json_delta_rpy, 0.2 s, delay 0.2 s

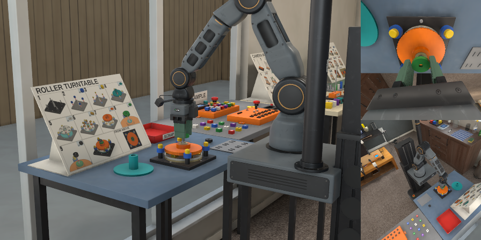R 418 64 98, 0 0 -100, 16 -99 0, 38. Base. Camera -470 1409 496, 54 -81 -22, -83 -56 0

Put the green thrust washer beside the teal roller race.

{"arm": {"position": {"x": -10.7, "y": 34.5, "z": 6.1}, "rotation": {"roll": -0.2, "pitch": -0.2, "yaw": 5.7}, "grip": 0.00}}
